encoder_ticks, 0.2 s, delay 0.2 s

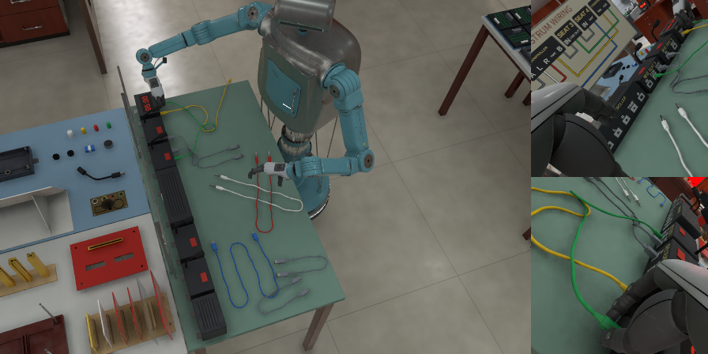R joints 38 47 -22 54 88 -82 -88, 467 -428 34, -4 1 -100, 32 95 0, 8, tips 15 35 125, 21 58 126, 4 58 126. L joints 7 36 10 122 73 -77 -32, 421 255 183, 19 -23 -96, -61 73 -29, 96, tips 15 12 123, 21 -106 124, 4 -106 125. Torso joints 348. Base. Camera 1136 1001 1795, -37 -39 -84, -77 64 4
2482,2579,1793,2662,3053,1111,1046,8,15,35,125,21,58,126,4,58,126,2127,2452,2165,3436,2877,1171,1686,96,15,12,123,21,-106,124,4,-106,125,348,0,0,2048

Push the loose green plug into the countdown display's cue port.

2473,2583,1796,2677,3056,1114,1053,7,15,34,125,21,59,126,4,59,126,2126,2452,2166,3436,2877,1171,1686,96,15,12,123,21,-106,124,4,-106,125,348,0,0,2048
